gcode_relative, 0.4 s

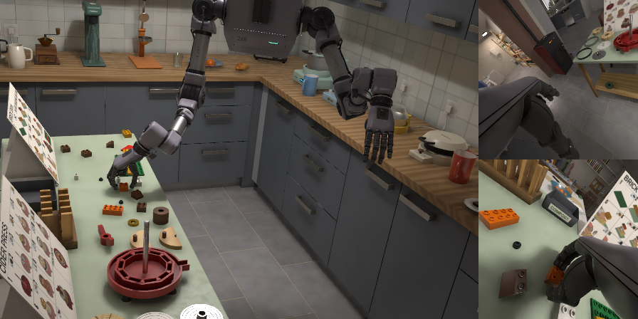R 476 -384 859, 0 0 -100, 41 -91 0, 42, tips 15 19 124, 23 76 126, 5 76 125, -11 40 66, -27 37 59. L 593 425 1179, 0 0 -100, -100 0 0, 96, tips 15 12 123, 26 -105 124, 5 -106 125, -16 -106 122, -40 -102 103. Base. Camera 2054 225 1730, -91 -11 -40, -17 98 10

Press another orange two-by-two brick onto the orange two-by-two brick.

T1 G91 G1 X0.7 Y-0.8 Z-0.6 A0.0 B0.0 C0.0 S35.0
T1 M100 (thumb) -0.1 4.3 0.0
T1 M100 (index) -1.1 -6.6 -1.1
T1 M100 (middle) 0.0 -5.2 0.0
